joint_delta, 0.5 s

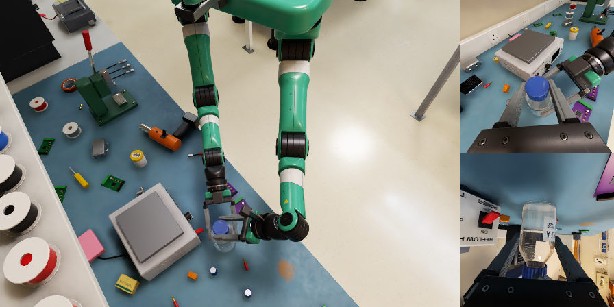R joints -42 46 44 -3 -25 3, 519 265 69, 68 59 -43, -66 75 0, 69. L joints 29 59 41 -123 102 -86, 520 265 134, 30 -77 -57, -93 -36 0, 46. Torso joints 257. Base. Camera 722 528 1020, -41 -37 -84, -57 82 -8

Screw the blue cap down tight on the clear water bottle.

R502495509511500488490 L498500502492502500513 B500500500
